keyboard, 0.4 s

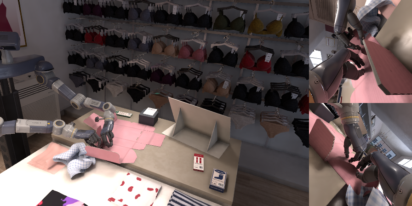R -286 781 1061, 56 82 -13, 83 -55 11, 8, tips 15 36 124, 24 59 125, 6 59 126, -10 40 66, -21 39 60. L -215 801 1108, 42 84 -35, 33 21 92, 7, tips 15 -36 124, 23 -59 125, 6 -59 125, -10 -40 66, -21 -39 59. Base. Camera 820, 3 41 91, 100 -7 0

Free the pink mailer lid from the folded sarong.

R> x1 L> z6 thumb 1 1 0
